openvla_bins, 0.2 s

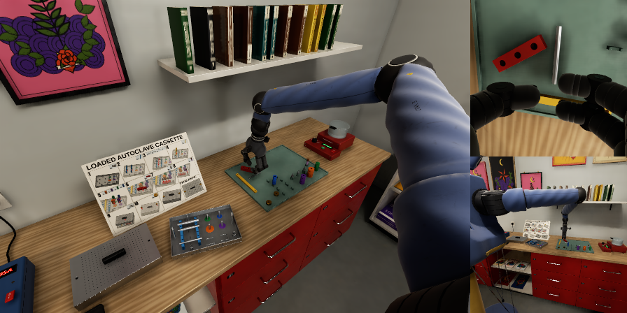R 83 53 1075, -9 74 67, 62 57 -54, 16, tips 0 -20 158, 15 18 160, -15 18 160. Base. Camera 755, 0 -81 -59

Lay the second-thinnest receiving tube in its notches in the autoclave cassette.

128 129 130 128 128 128 27 128 128 128 128 128 128 128 128 128 128 128 128
